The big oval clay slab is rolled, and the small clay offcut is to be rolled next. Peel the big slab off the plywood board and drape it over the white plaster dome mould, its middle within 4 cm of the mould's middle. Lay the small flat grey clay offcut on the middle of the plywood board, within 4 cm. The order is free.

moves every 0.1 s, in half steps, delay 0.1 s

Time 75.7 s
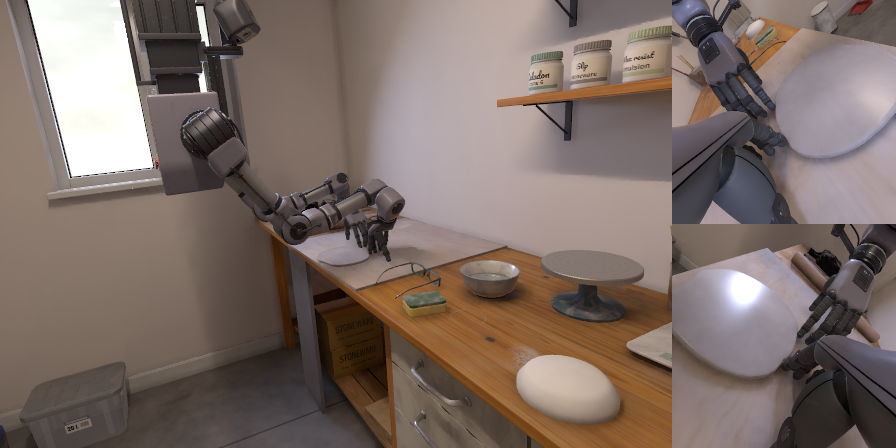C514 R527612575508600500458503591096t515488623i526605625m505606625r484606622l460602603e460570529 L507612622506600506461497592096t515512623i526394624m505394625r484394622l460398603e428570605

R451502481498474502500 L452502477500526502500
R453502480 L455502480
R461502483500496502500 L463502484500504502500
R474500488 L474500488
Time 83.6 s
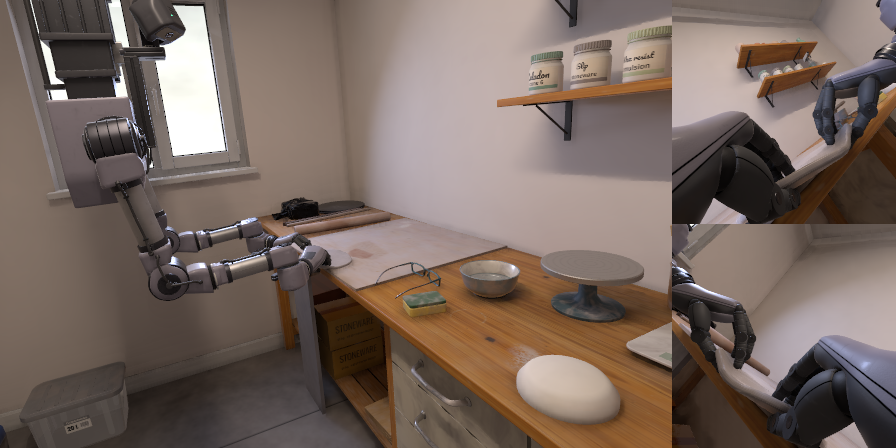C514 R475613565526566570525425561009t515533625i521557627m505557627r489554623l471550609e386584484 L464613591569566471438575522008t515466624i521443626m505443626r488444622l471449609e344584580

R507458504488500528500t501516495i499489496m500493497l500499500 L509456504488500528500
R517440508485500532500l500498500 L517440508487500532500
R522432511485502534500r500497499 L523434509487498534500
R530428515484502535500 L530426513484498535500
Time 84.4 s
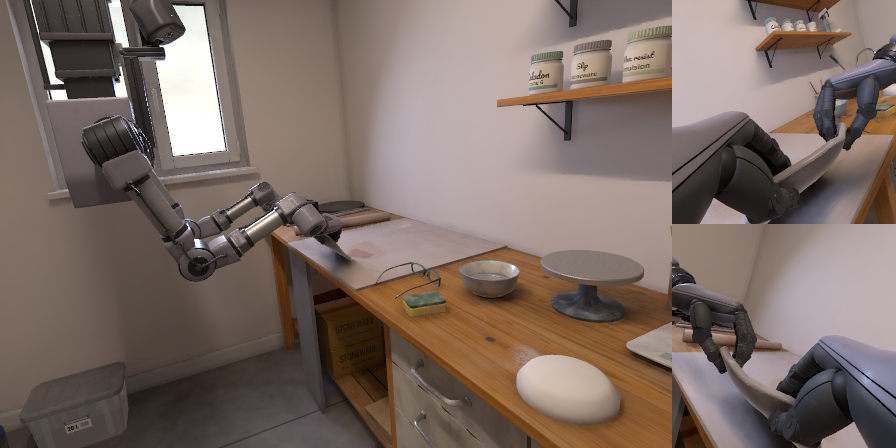C514 R485588569489583555554459573006t515534625i521555626m505554626r489551622l472548609e404576501 L474588595533583455409541510006t515465624i521443626m505444625r489447621l471449609e368576582

R552424523484500535500r500498499 L552426523486500536500
R551422521485500532500r500498499 L551422521487500532500
R545420520485500530500 L545418520487500530500
R535420516488500526500 L535418518488500526500
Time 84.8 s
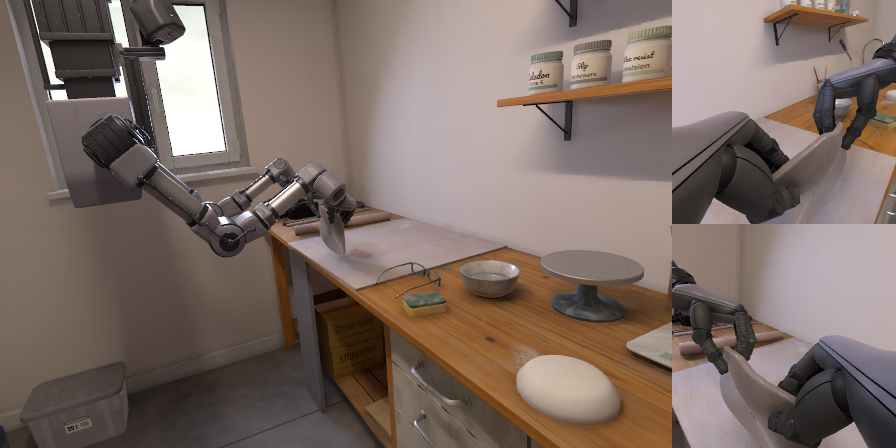C514 R494572574468583545561482577005t515535625i521555626m505554626r489550621l472548609e423563508 L483572599512583446402518507006t515465624i521443626m505445625r489447621l471449609e387563591

R528424512489500522500 L528424512489500522500
R517442506493500515500 L517442506493500515500
R509458504496500507500 L509458504496500507500
R502480500 L502480502
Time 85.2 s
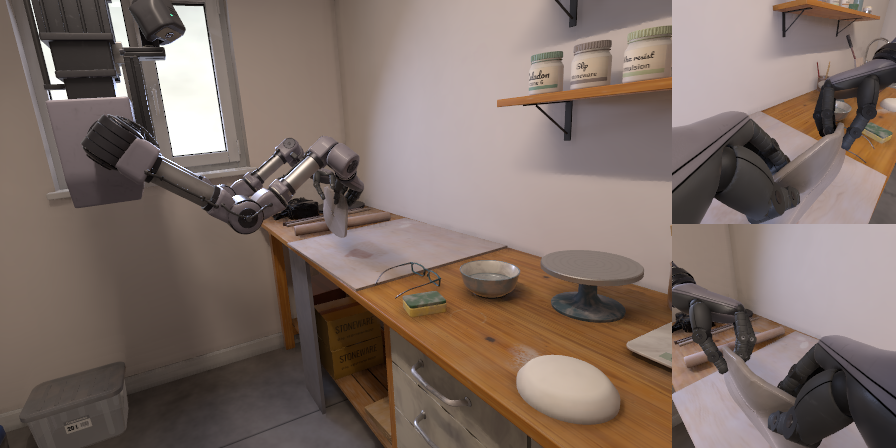C514 R498559575459581541563493577005t515534625i521555626m505554626r489550621l472548609e433552511 L487559601503581442400507506006t515465624i521443626m505445625r489447621l471449609e395553596

hold
hold
L502498500
hold
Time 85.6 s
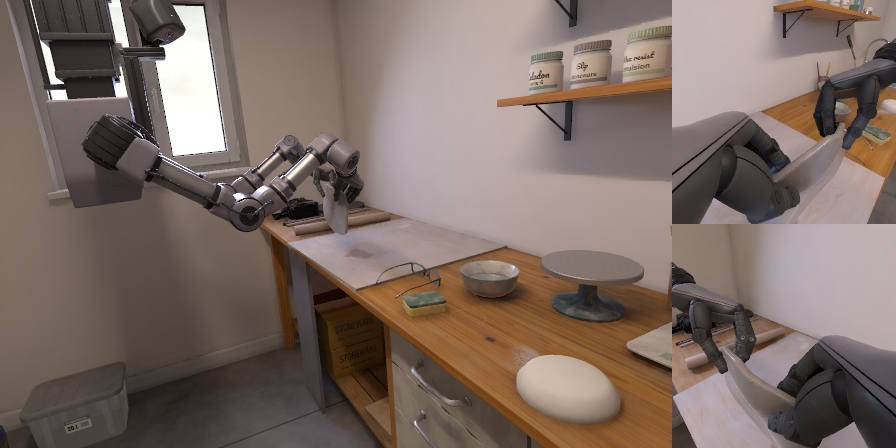C514 R498558575459581541563493577005t515535625i521555626m505554626r489550621l472548609e433552512 L487558601502581442400507506006t515465624i521443626m505445625r489447621l471449609e396552596

hold
R502500500
hold
R502498500
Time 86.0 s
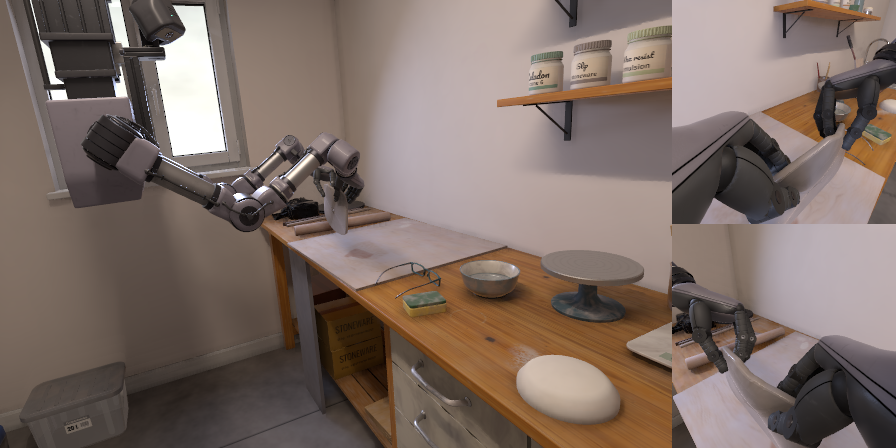C514 R498558575459581541563493577005t515535625i521555626m505554626r489550621l472548609e433552512 L487558601503581442400507506006t515465624i521443626m505445625r489447621l471449609e396552596

hold
hold
hold
hold
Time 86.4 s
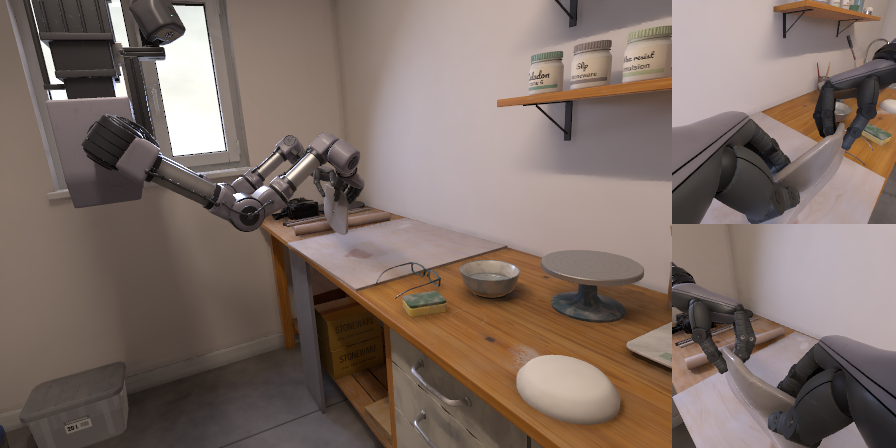C514 R498558575459581541563493577005t515535625i521555626m505554626r489550621l472548609e433552512 L487558601503581442400507506006t515465624i521443626m505445625r489447621l471449609e396552596

B501499500
B501495500
B501490500
B501483500
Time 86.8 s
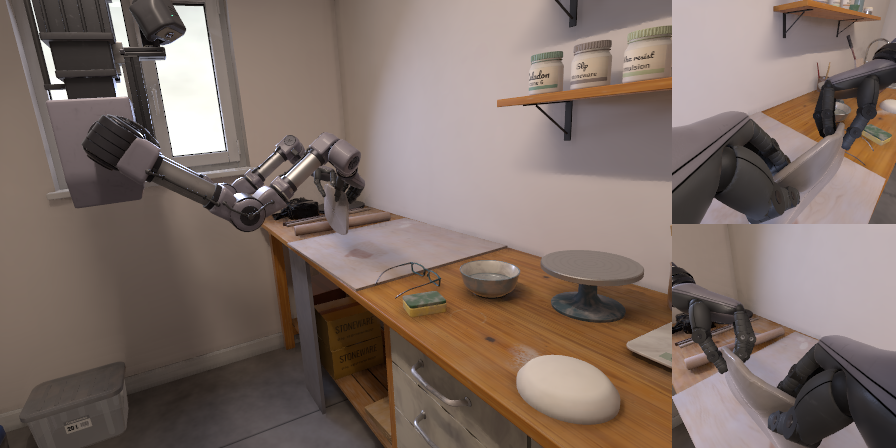C514 R499558574459581541563493577005t515535625i521555626m505554626r489550621l472548609e434552510 L488558599503581442400507506006t515465624i521443626m505445625r489447621l471449609e397552595

B502478500
B502473500
R502498498 B503468500
B503462501
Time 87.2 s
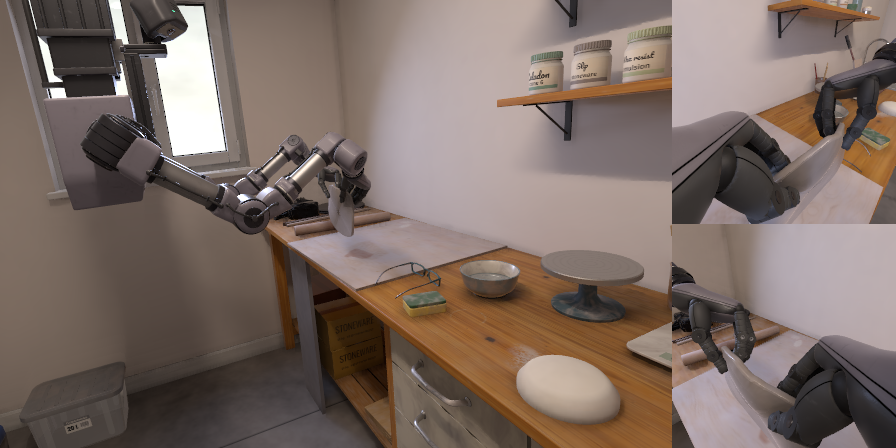C514 R504558564459581541563493577005t515535625i521555626m505554626r489550621l472548609e439552500 L493558590503581442400507506006t515465624i521443626m505445625r489447621l471449609e402552585

B504457501
B504453500
B504449500
B504444500
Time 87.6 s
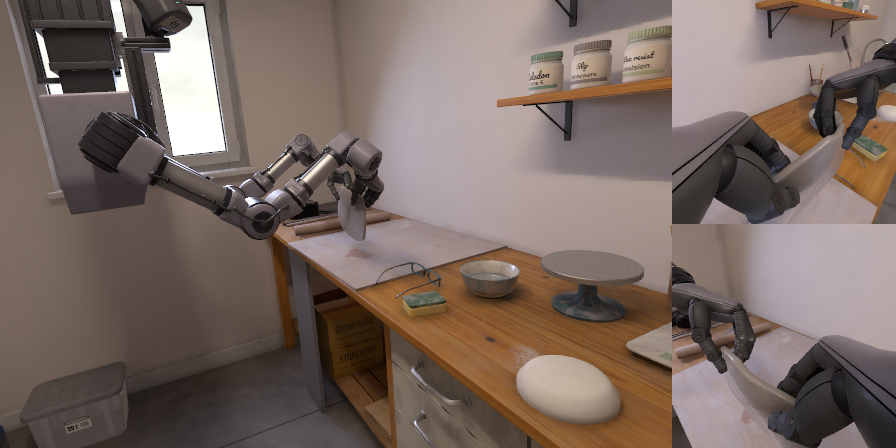C514 R514558547459581541563493577005t515535625i521555626m505554626r489550621l472548609e449552483 L502558573503581442400507506006t515465624i521443626m505445625r489447621l471449609e411552568

B505441501
B506437501
B506434501
B506431500
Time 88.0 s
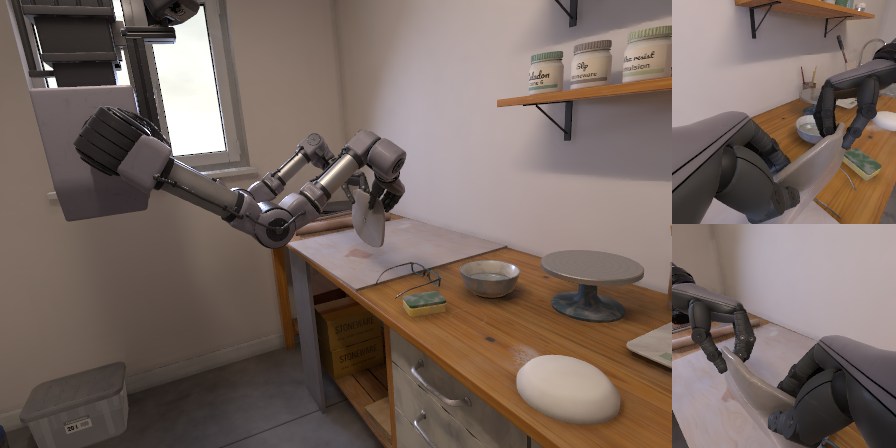C514 R526558524458581541563493578005t515535625i521555626m505554626r489550621l472548609e461552460 L515558550503581442400507505006t515465624i521443626m505445625r489447621l471449609e424552545

B506429500
B506428500
B506425501
B506425501
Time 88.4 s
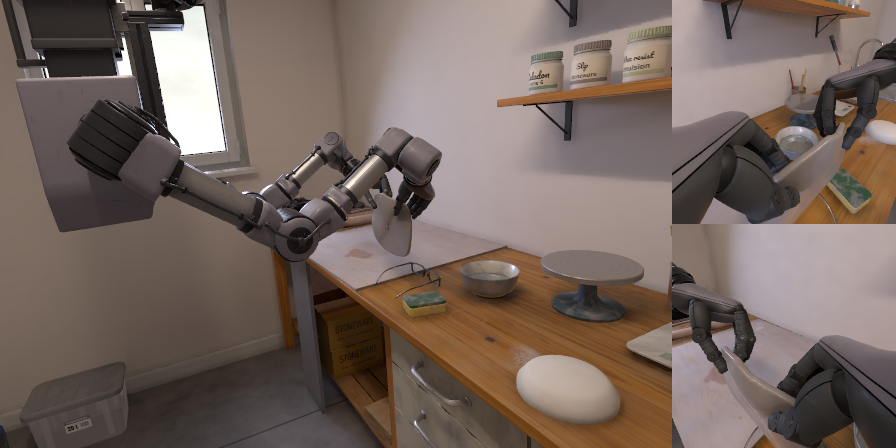C514 R541558497459581541563493578005t515535625i521555626m505554626r489550621l472548609e476552433 L530558523503581441400507505006t515465624i521443626m505445625r489447621l471449609e438552518

B506424501
B507422501
B507423500
B506425500
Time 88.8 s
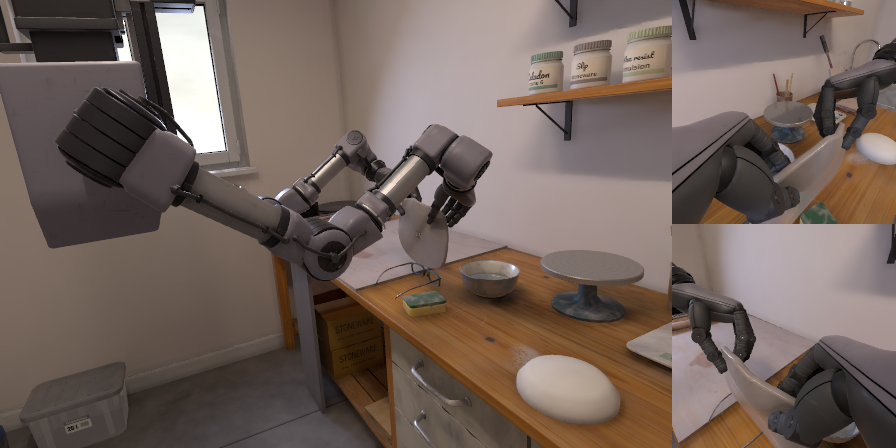C514 R556558469458581541563493578005t515535625i521555626m505554626r489550621l472548609e492552405 L545558495503581442400507505006t515465624i521443626m505445625r489447621l471449609e454552490

B506425501
B506425501
B506426501
B506431500
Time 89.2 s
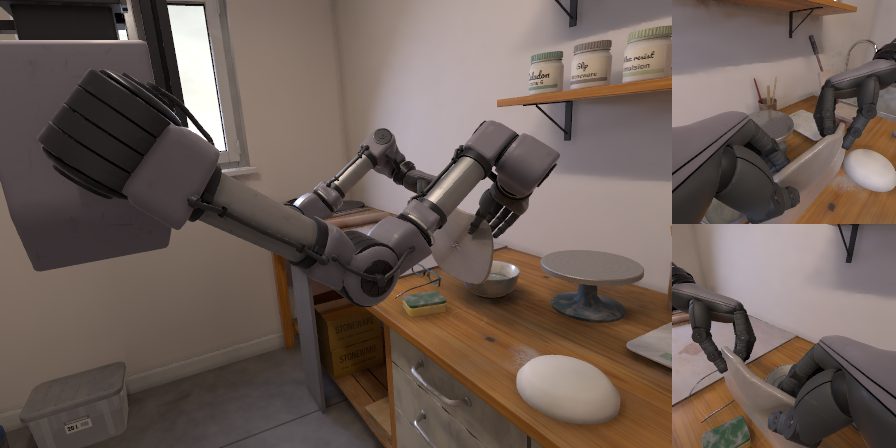C514 R572558441458581540562493578005t515535625i521555626m505554626r489550621l472548609e507552377 L560558467503581441400507505006t515465624i521443626m505445625r489447621l471449609e469552462

B506434500
B506435501
B505437501
B505441500
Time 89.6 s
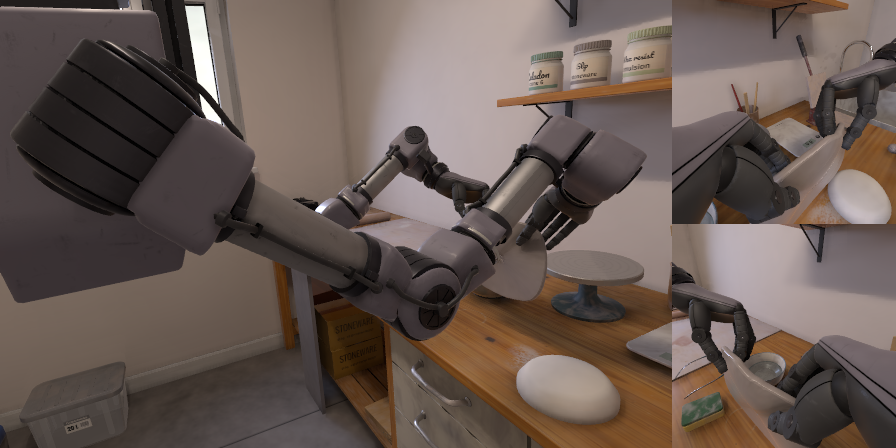C514 R585558418458581540562493578005t515535625i521555626m505554626r489550621l472548609e520552354 L573558443503581442400507505006t515465624i521443626m505445625r489447621l471449609e482552438

B504447500
B504451500
B504455501
B504459500
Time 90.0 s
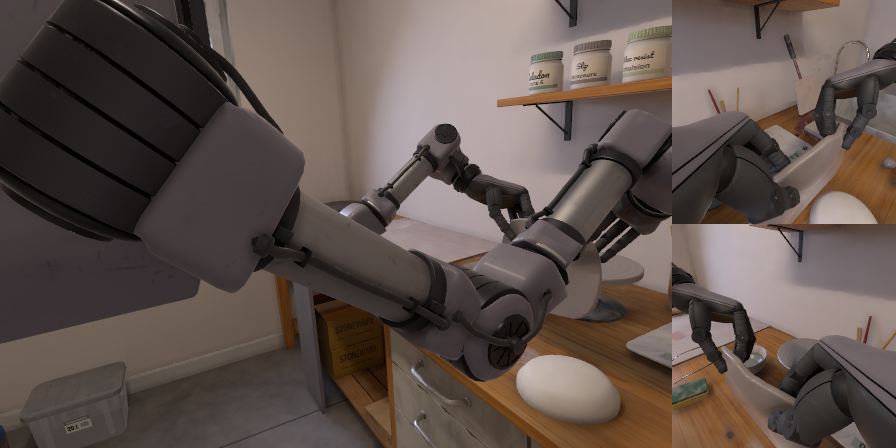C514 R595558400458581540562493578005t515535625i521555626m505554626r489550621l472548609e530552335 L583558425503581442400507505006t515464624i521443626m505445625r489447621l471449609e492552420

B503464500
B502469500
B502475501
B502481501
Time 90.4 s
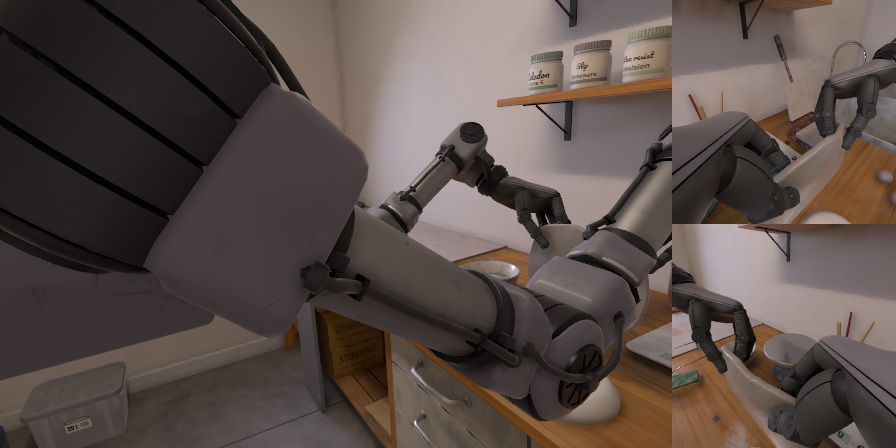C514 R601558388458581540562493578005t515535625i521555626m505554626r489550621l472548609e537552324 L590558413503581442400507505006t515464624i521443626m505445625r489447621l471449609e498552408

B501486500
B500492500
hold
hold
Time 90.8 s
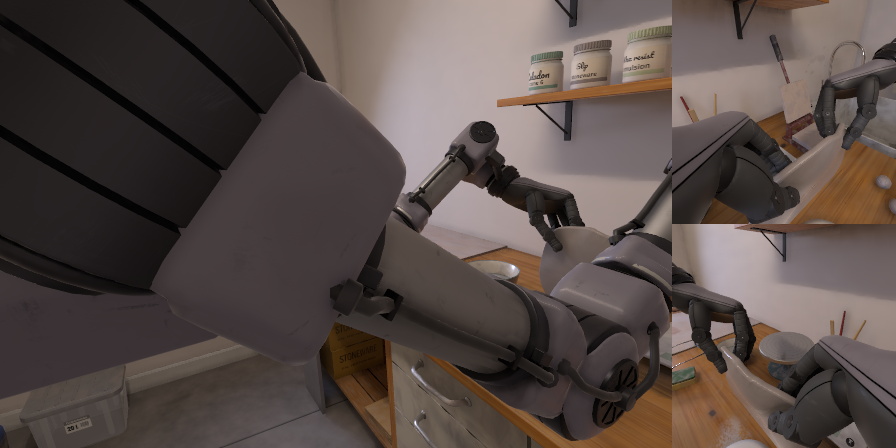C514 R603558384458581540562493578005t515535625i521555626m505554626r489550621l472548609e539552320 L591558410503581442400507504006t515464624i521443626m505445625r489447621l471449609e500552404

hold
hold
hold
hold
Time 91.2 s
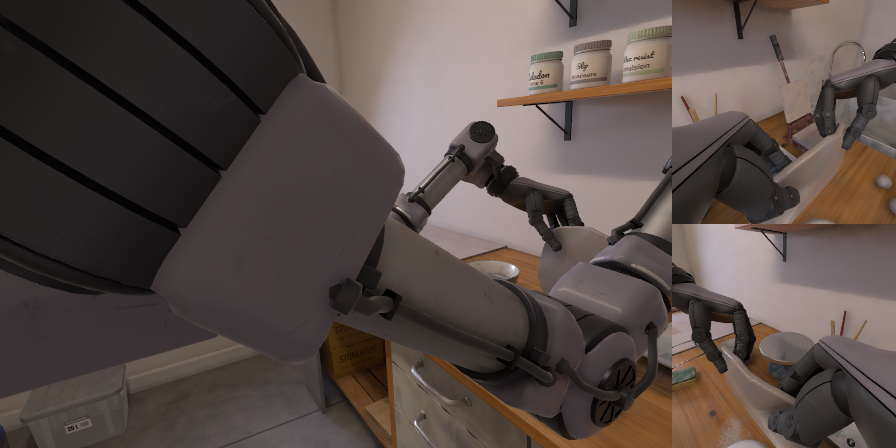C514 R603558385458581540562493578005t515535625i521555626m505554626r489550621l472548609e539552320 L591558410503581442400507504006t515464624i521443626m505445625r489447621l471449609e500552405

hold
hold
hold
R502516498500502500500 L504516499500502500500
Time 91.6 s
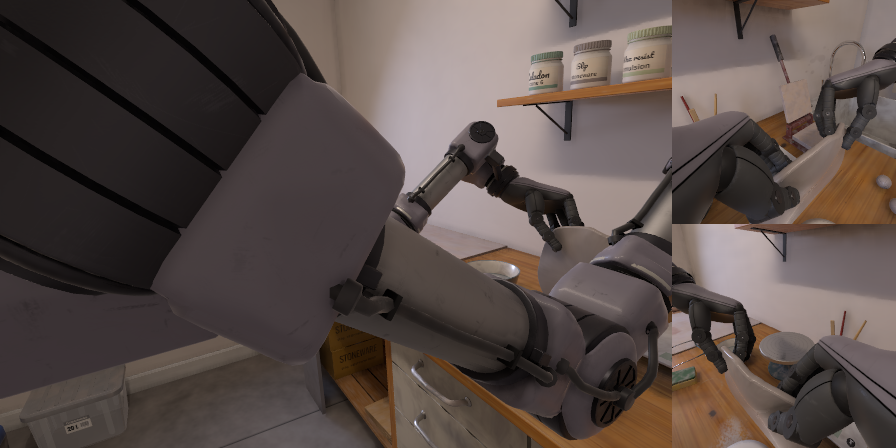C514 R603558385458581540562493578005t515535625i521555626m505554626r489550621l472548609e539552320 L591558410503581442400507504006t515464624i521443626m505445625r489447621l471449609e500552405

R504534499 L507534497
R502552498 L504550499500502500500
R500558500 L502558500500502500500
R496562499500502498500 L498562500
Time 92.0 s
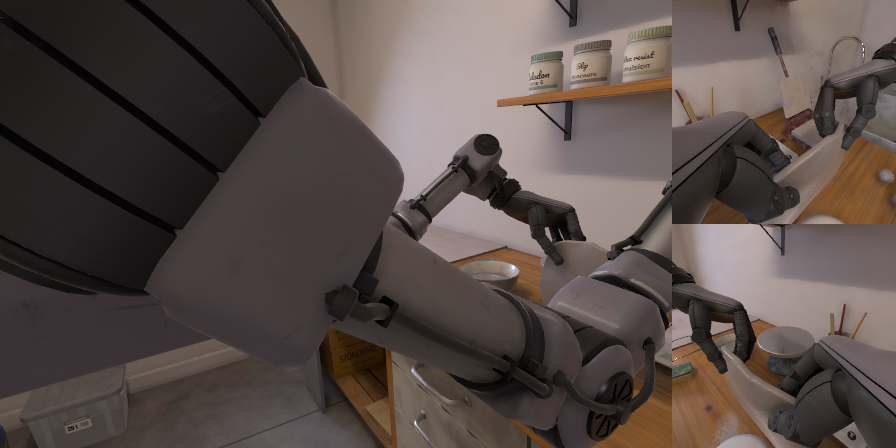C514 R603568385458581541563493578005t515535625i521555626m505554626r489550621l472548609e537555319 L592568410502581442400507506006t515464624i521443626m505445625r489447621l471449609e499554404

R491562496503502497500 L491562496503500497500
R481556492504500493500 L481556492504500491500
R472550486505500487500 L472550488505500487500
R459544483508500483500 L459544481508500483500
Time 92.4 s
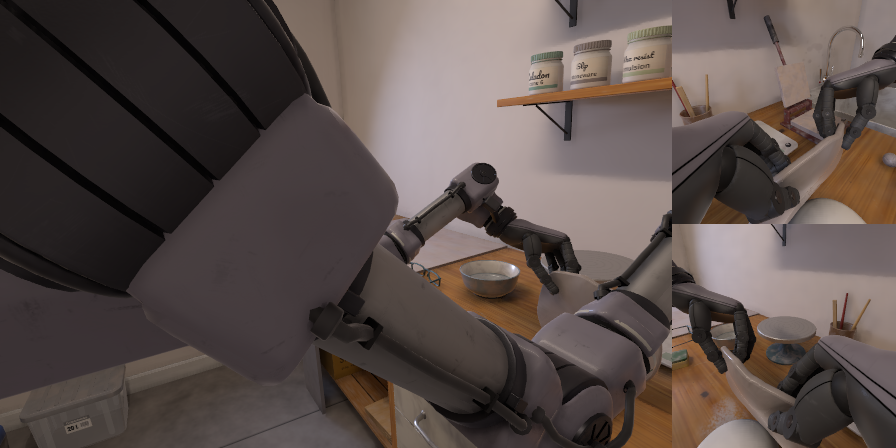C514 R600580383463582543563488577005t515535625i521555626m505554626r489550621l472548609e530562316 L589580408507582444401512506006t515465624i521443626m505444625r489447621l471449609e492561401

R449542479509500479500 L450542477509500479500
R442544473511500476500 L442544473509500475500
R440546473512500472500 L440546475512500472500
R444550476515500468500 L444550476513500468500
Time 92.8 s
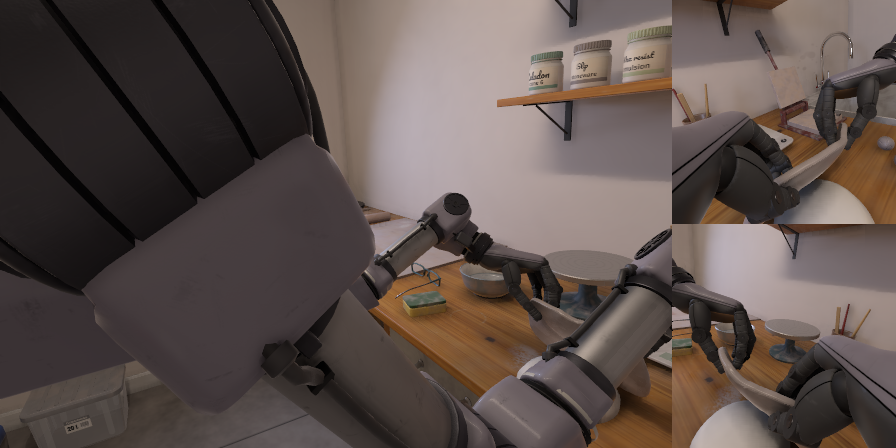C514 R589589378478584549559471575005t514534625i521555626m505554625r489551621l472548609e513575311 L578589404521584450405529508006t515465624i521444626m505444625r489447621l471449609e477574392

R451552479515498466500 L451552479513500466500
R461552483515498466500 L461552481513500466500
R470550485515500466500 L470550485515500466500
R478546489515500468500r500499499 L477546491513500468500m500504499
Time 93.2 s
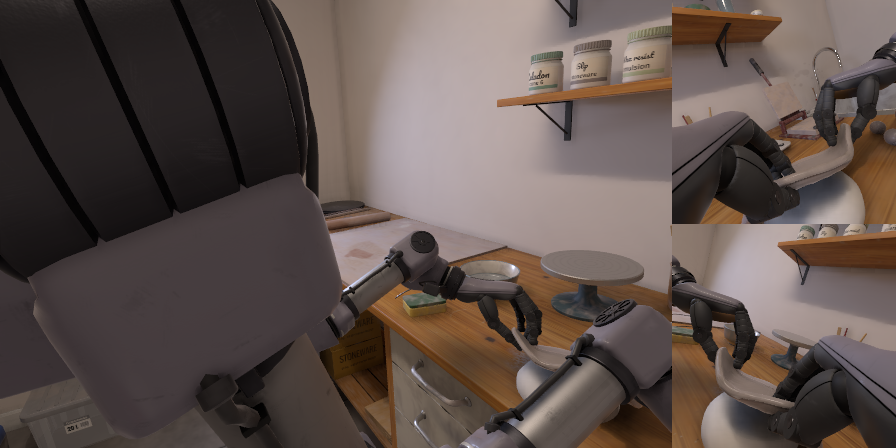C514 R582600375499581558549449571005t514534625i521554626m505553625r489551622l472548609e496582303 L571600400542581460415551512006t514465625i521444625m505444625r489446621l471449609e461581385

R487540495515500470500 L485540495513500470500r500501500
R492530498511500476500 L493532496509500475500
R495522497508500483500 L497524497506500483500t502487496l500501500
R498514498504500491500r500499500 L498514500504502491500
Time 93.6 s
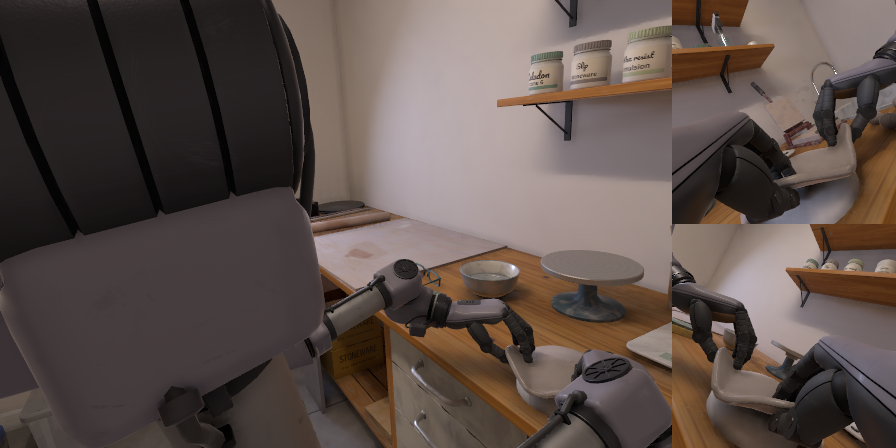C514 R580605374514575565538435566005t514534625i521554626m505553625r489551621l472548609e491584298 L569605400558574466426565516007t514466625i521444625m505444625r489447621l471449609e453583385

Rr500500501 L498508500
Rr500499500
hold
Rt502515496 Lt502487496m500503499l500499500
R498502498494498501500t502506498i500500499m500504500r499506501l499506501 L498504500503500507500t501495498i500500499m500497500r499493501l498492502
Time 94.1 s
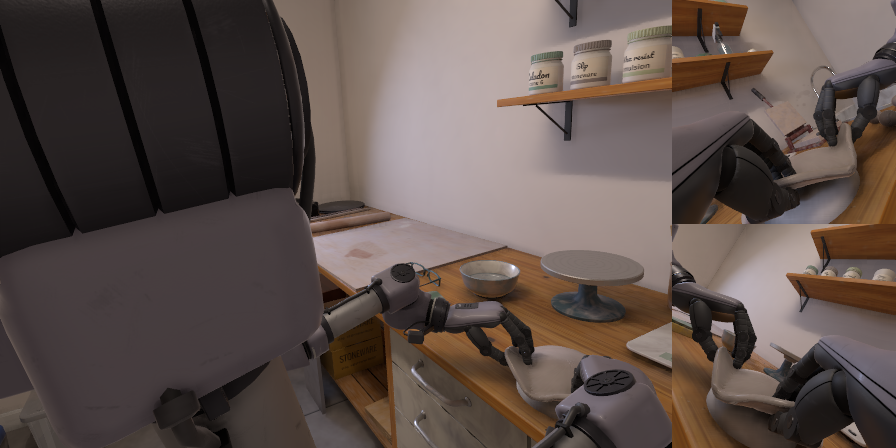C514 R580606374515574566537434566005t514534625i521554626m505553625r489551622l472548609e491584297 L569606400559574467427566518007t514466625i521444625m505444625r489447621l471450609e453583385

R499500496488496499500t501490500i501515501m500513501r499515501l495522502 L496502501508502510500t501511500i501485501m500484501r499484501l495478502
R499502494484494499500t501479500i502524500m500524501r498525501l494530500 L493504503512508511500t501521500i502482500m500479501r498475500l495475501
R500502492482490496500t500478499i502520499m500520500r498519500 L492502507516512510500t500523500i502477500m500483500
R500502490480486496500t500486499i501514498m500515499r499510499 L492502509516514512500t500514499i501486499m500488499r499487499
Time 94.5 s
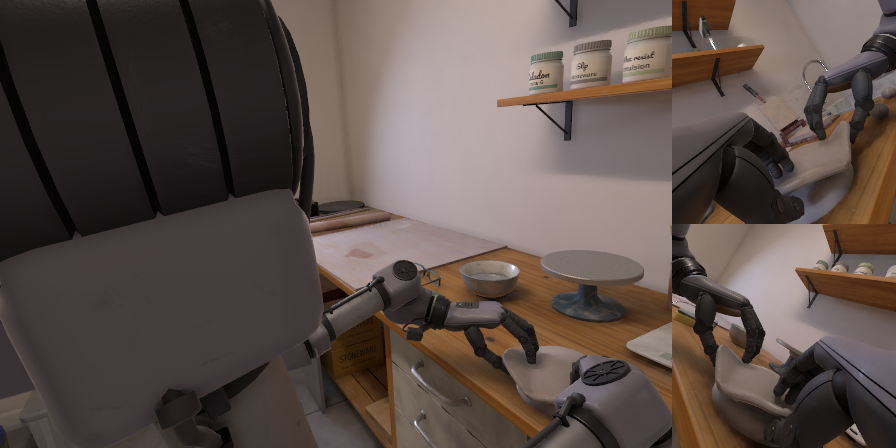C514 R580607373514580559532440573044t515517625i523575626m505575626r487574623l466576610e492583299 L568607401553580471424560526044t515483625i523425626m505424626r487423622l466425611e454583385

R499504485478484495500t500495499i501506499r499508499l499506499 L490504508516514514500t500505500l499494498
R499508484476482497500t500499500 L488508510517518516500t500501500l499495499
R498512479473482500500 L483512513519520518500l499496499
R497512477471480502500 L483512515520520523500
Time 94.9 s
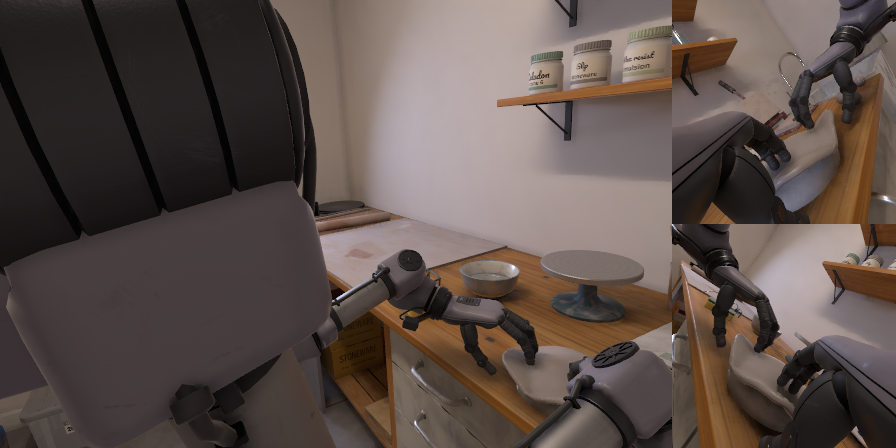C514 R579609369509588546521453586055t515512624i524581625m505582625r486582622l465582609e496583300 L565609403540588475423547543056t515488624i524418625m505417625r486418621l465418610e458582388

R497512475469480502500 L480514516521520525500
R496512472467480503500 L476516515521520527500i500502500m500504500
R494512472469482503500 L472518515518518529500
R493502474479488504500m500495500 L473510511512512521500i500504501m500509501
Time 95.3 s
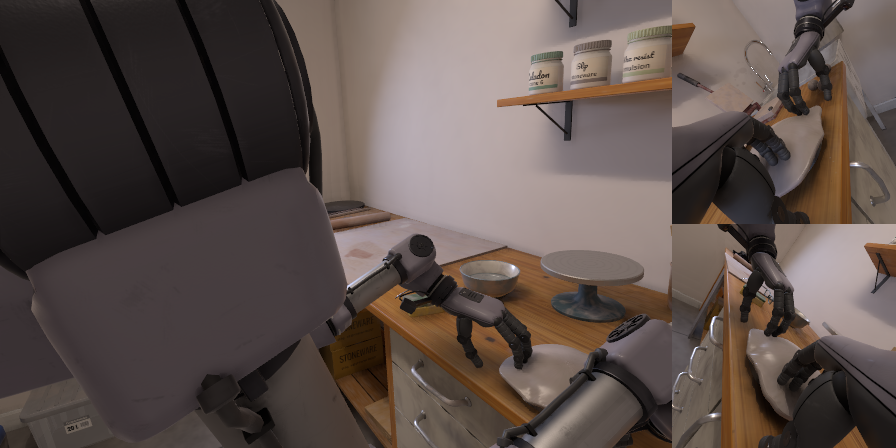C514 R579611363503596526509474596057t515512624i524584625m505584625r486582622l465582609e502581302 L560610407522596484424528558059t515488624i524418625m505411625r486418621l465418609e464580390

R491486476491494502500i500497500 L474494509504506509500i500501500m500511500
R491456476506500499500m500497500 L474460509497500497500m500507500
R489430477515506499500 L476430509492494490500m500503500
R488410479521510498500i500500501m500501500 L476410507489490485500m500498500
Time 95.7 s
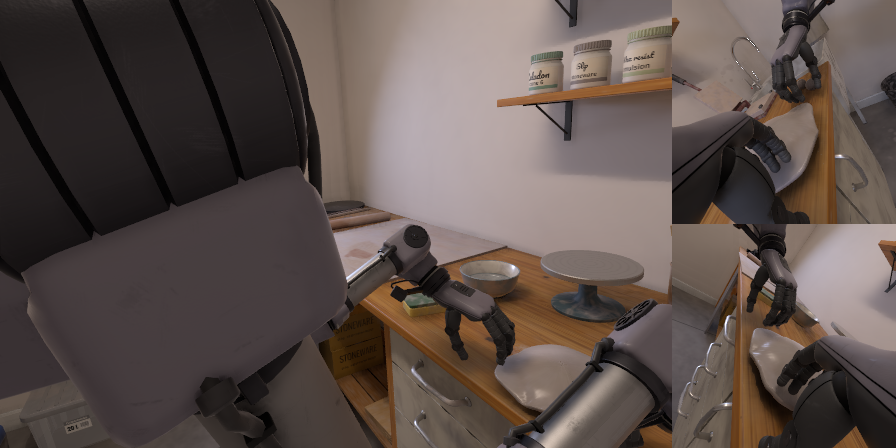C514 R577603358503596527508473596054t515512624i524581625m505581625r486582622l465582609e502582298 L555603409522596483424528559053t515488624i524419625m505422625r486418621l465418609e461581393

R488404481523512499500i500501500m500501500 L479404504485488483500m500496500
R487406483521512498500 L481406502487488483500
R490416488516510499500 L483418503490490488500
R493436492513508499500 L489436502492492490500
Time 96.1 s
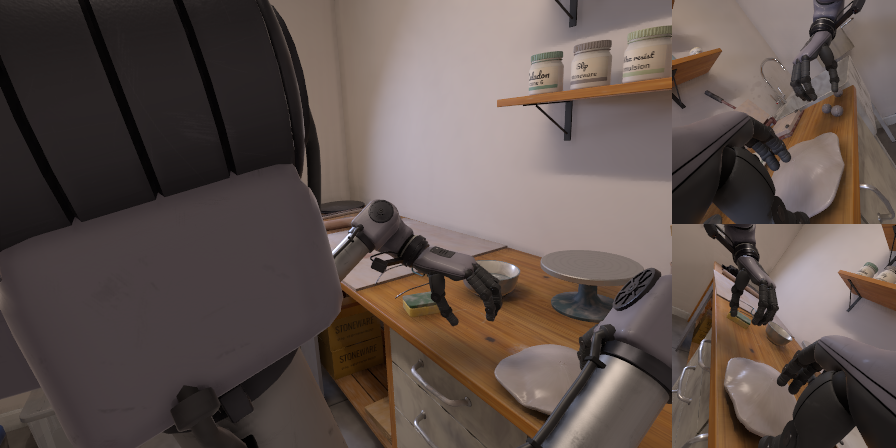C514 R575583354507591540515459590055t515512624i524582625m505582625r486582622l465582609e501583290 L551583409534591478423541550055t515488624i524419625m505418625r486418621l465418609e454582397

R497462495508506500500 L494462501495494495500
R498484498 L496484499
L498494500498500498500
L500500500
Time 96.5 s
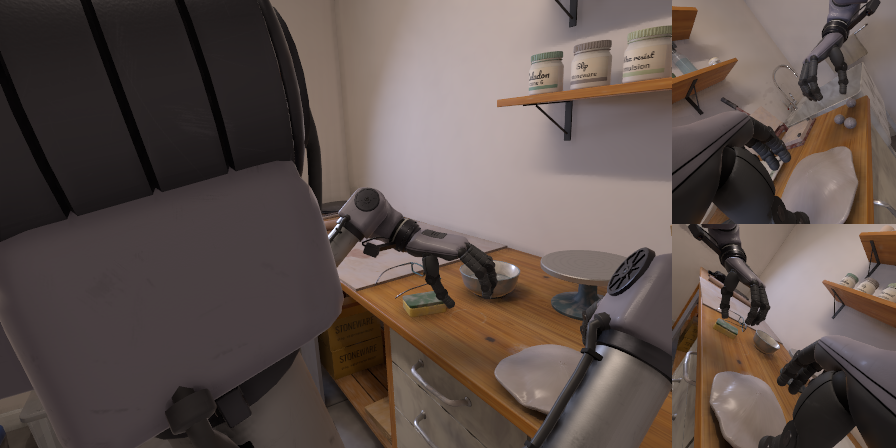C514 R574578354509590543518456588055t515512624i524582625m505582625r486582622l465582609e501583288 L550578409537590477423544547055t515488624i524419625m505418625r486418621l465418609e453583398

L500502500500500500500
R500500500
hold
hold
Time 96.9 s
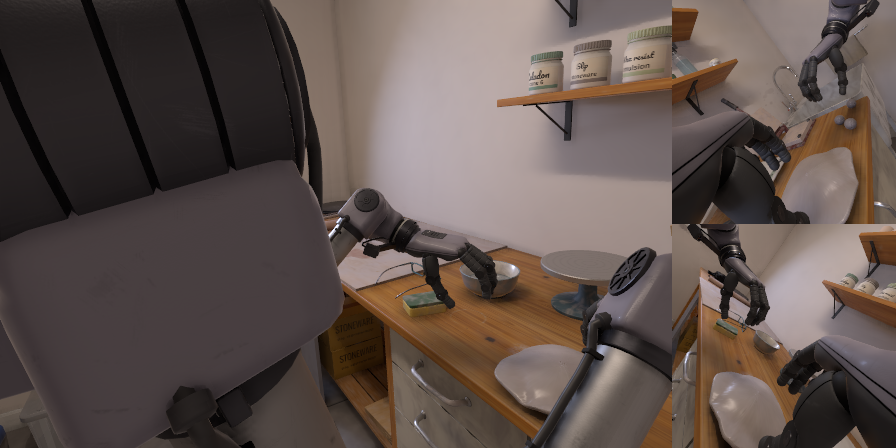C514 R574578354509590543518456588055t515512624i524582625m505582625r486582622l465582609e501583288 L550578409537590477423544547055t515488624i524419625m505418625r486418621l465418609e453583398

hold
hold
R498500500
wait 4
B501503500
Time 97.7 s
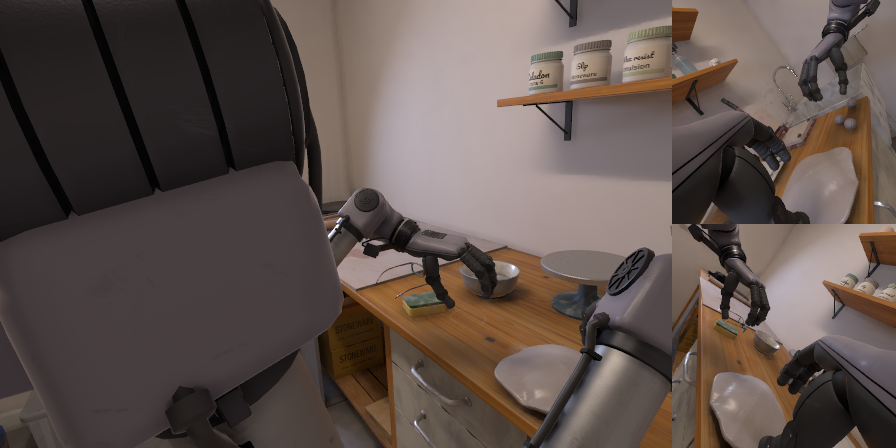C514 R574578354509590543518456588055t515512624i524582625m505582625r486582622l465582609e501583288 L550578409537590477423544547055t515488624i524419625m505418625r486418621l465418609e453583398

B503508500
B505514500
B507521500
B509527501
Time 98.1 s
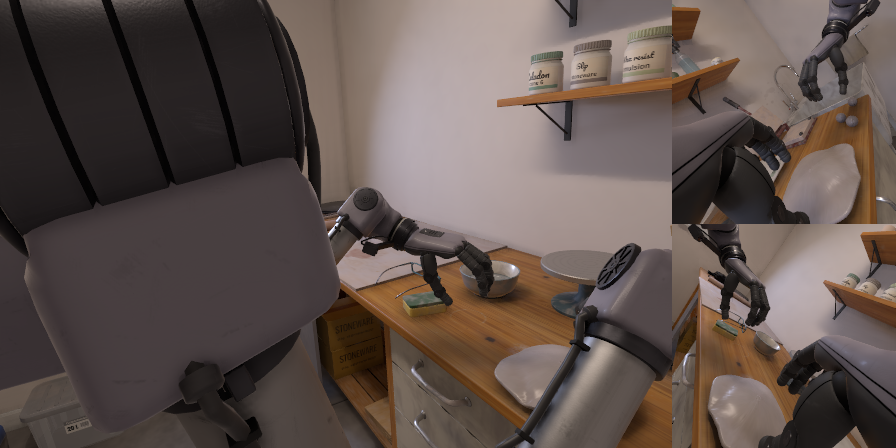C514 R574578359509590543518456588055t515512624i524582625m505582625r486582622l465582609e500583294 L549578414538590477423544547055t515488624i524419625m505418625r486418621l465418609e452583404

B511532501
B513536501
B515542500
B517547500
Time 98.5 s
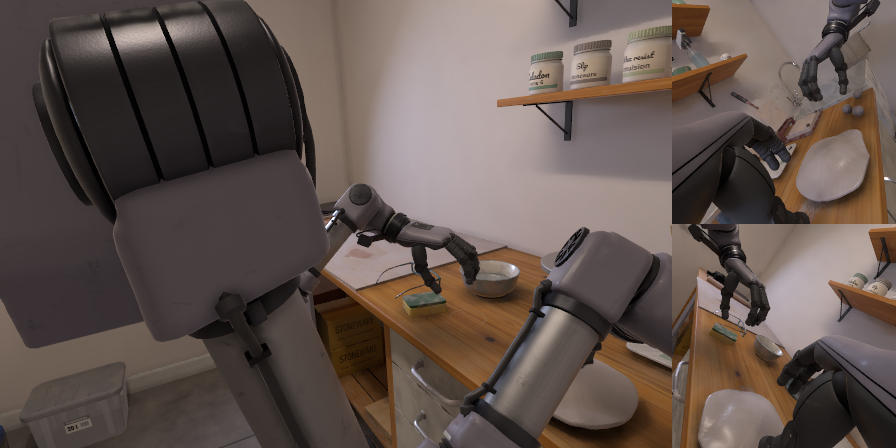C514 R572578375508590543518456588055t515512624i524582625m505582625r486582622l465582609e499583309 L548578430538590477423544547055t515488624i524419625m505418625r486418621l465418609e451583419

B519552501
B520555501
B521558501
B522562500
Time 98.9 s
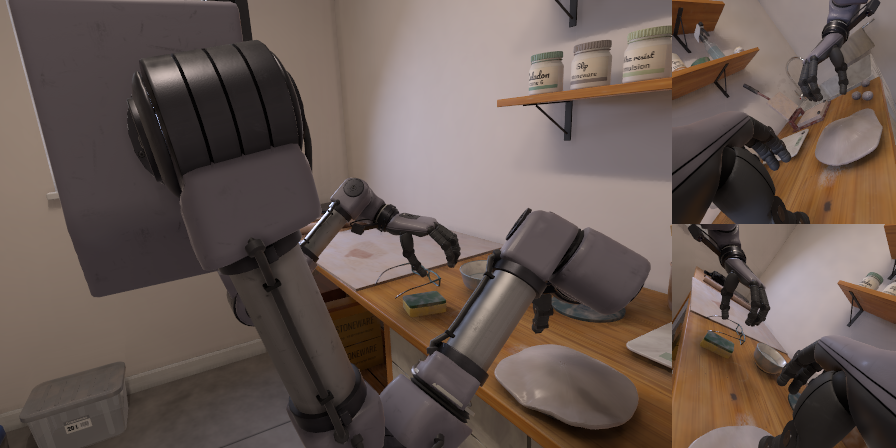C514 R570578400508590543517456588055t515512624i524582625m505582625r486582622l465582609e497583334 L546578455538590477423544547055t515488624i524419625m505418625r486418621l465418609e449583444

B523565501
B523567501
B525569501
B525570501
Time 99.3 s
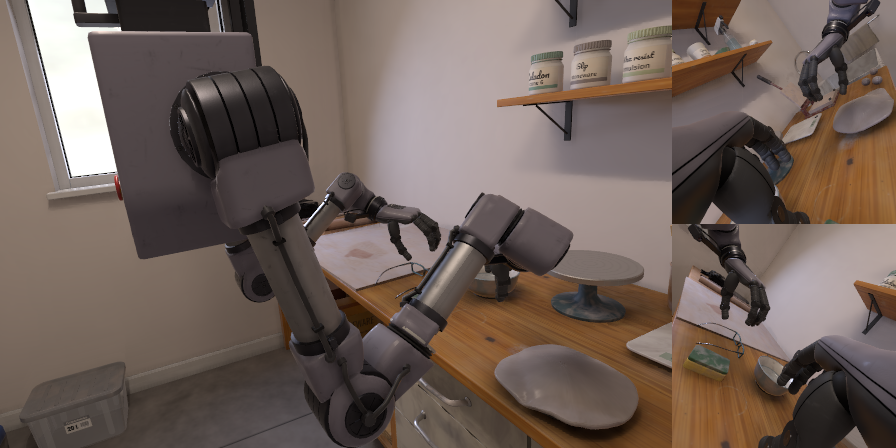C514 R567578430508590543517456588055t515512624i524582625m505582625r486582622l465582609e494583364 L543578485538590477423544546055t515488624i524419625m505418625r486418621l465418609e446583474

B525570501
B525572501
B526573501
B526572501
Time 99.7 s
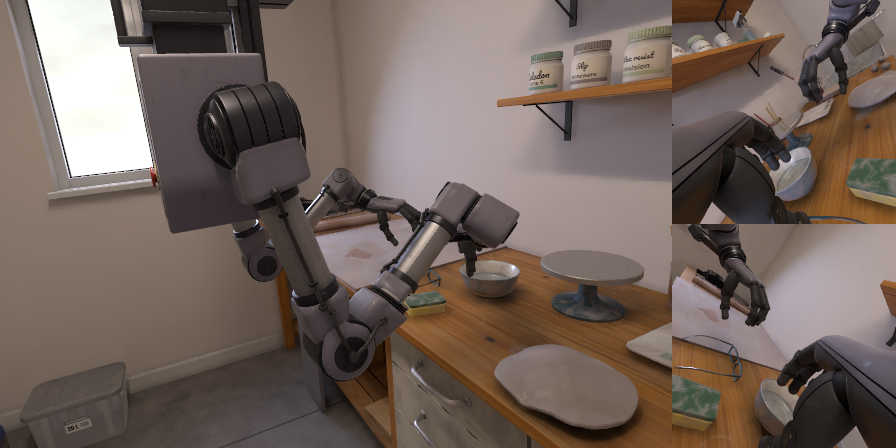C514 R564578463508590543517456588055t515512624i524582625m505582625r486582622l465582609e492583396 L540578517538590478423544546055t515488624i524419625m505418625r486418621l465418609e443583506

B525569501
B524567501
L500500498 B523566501
B523564501
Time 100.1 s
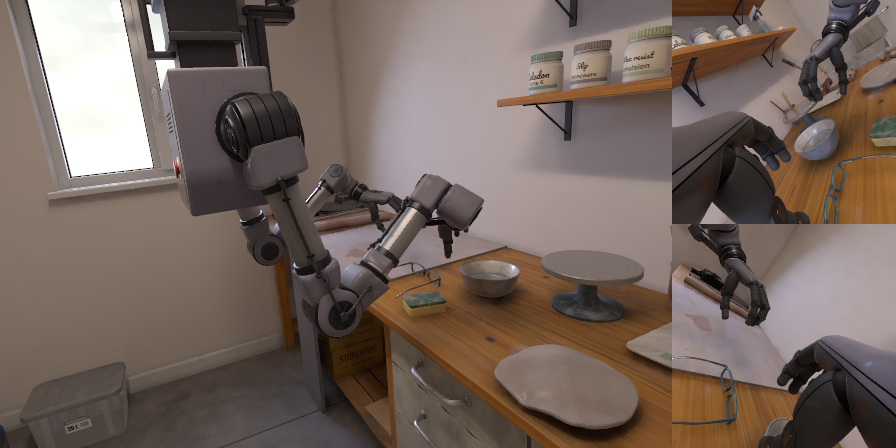C514 R561578493508590543517456588055t515512624i524582625m505582625r486582622l465582609e489583427 L537578548538590478423544546055t515488624i524419625m505418625r486418621l465418609e440583536

B521559501
B520556500
B519554500
B517549501
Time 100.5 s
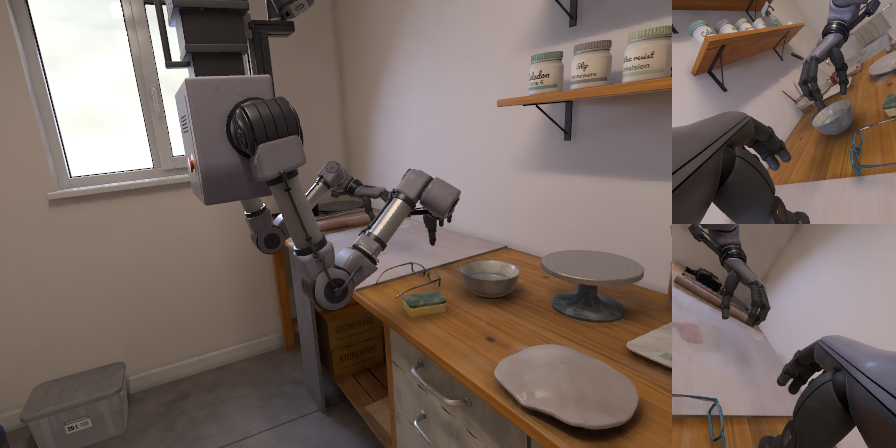C514 R559578519508590543517456588055t515512624i524582625m505582625r486582622l465582609e487583452 L534578574538590478423544546055t515488624i524419625m505418625r486418621l465418609e437583562

B516545501
B514538501
B512534500
B510528500
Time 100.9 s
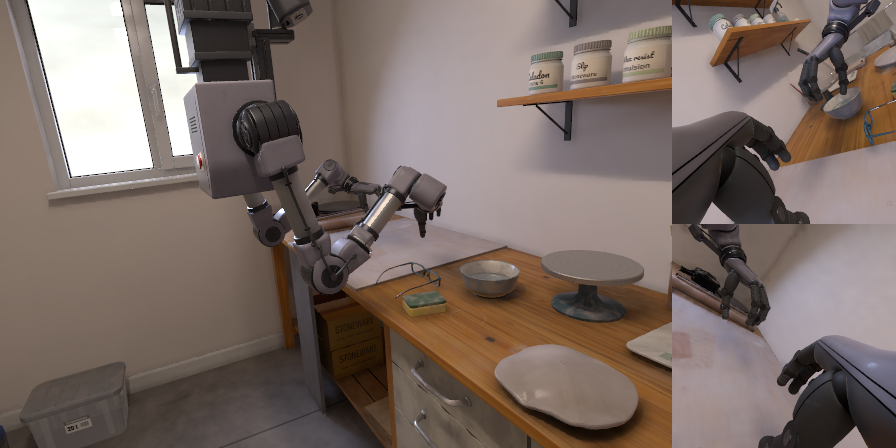C514 R557578538508590543516456588055t515512624i524582625m505582625r486582622l465582609e485583470 L532578592538590478423544546055t515488624i524419625m505418625r486418621l465418609e435583580

B508524500
B507518500
B504511500
B502505500
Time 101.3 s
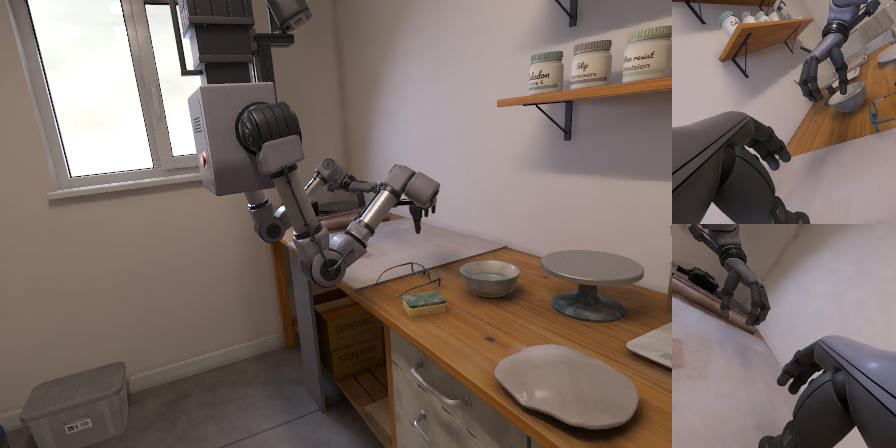C514 R556578546508590543516456588055t515512624i524582625m505582625r486582622l465582609e484583479 L532578601538590478423544546055t515488624i524419625m505418625r486418621l465418609e435583588

hold
R500500500
hold
hold
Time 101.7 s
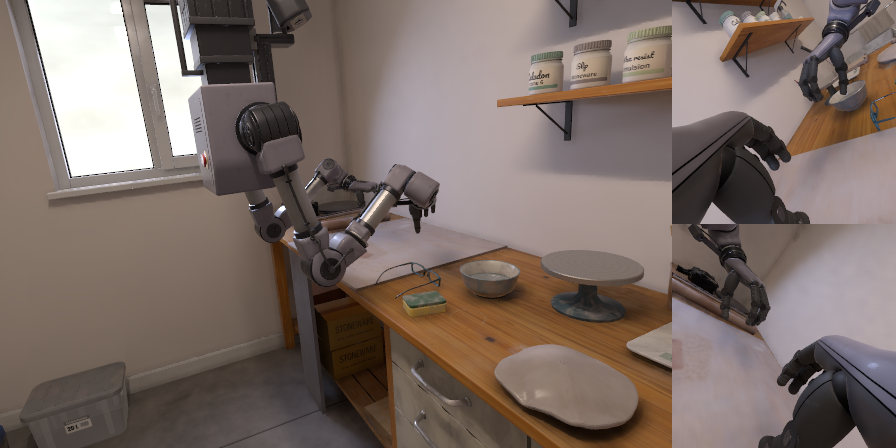C514 R556578546508590543516456588055t515512624i524582625m505582625r486582622l465582609e484583479 L531578601538590478423544546055t515488624i524419625m505418625r486418621l465418609e435583588

hold
L497498514500496502500t500503500i500497500m500497500r500498500l499497500
L494496529499492504500t500506500i501494500m500494500r499494500l499494500
L491492551501486504500t500509500i501491500m500491500r499491500
L488490565501482506500t500510500i501490500m500490500r499490500l499495499
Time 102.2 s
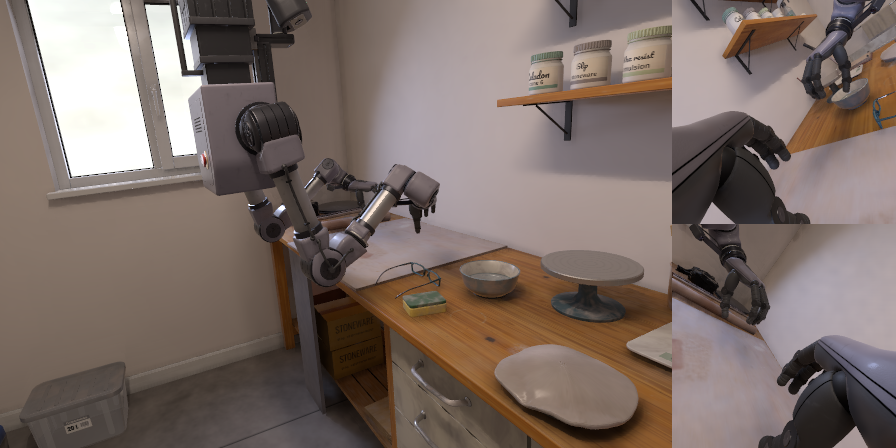C514 R556578546508590543516456588055t515512624i524582625m505582625r486582622l465582609e484583479 L531578605537590479420543543063t515492624i524414625m505414625r486414621l463412609e432582594

L486488585498478508500t500511500i501489500m500489500r499490500l498492497
L483488599498474510500t500511500i501491501m500489500r499490500l498490496
L482488604500472510500t500511499i501493500m500489500r499490500l498490495
L482490604500472510500i501494499m500492500
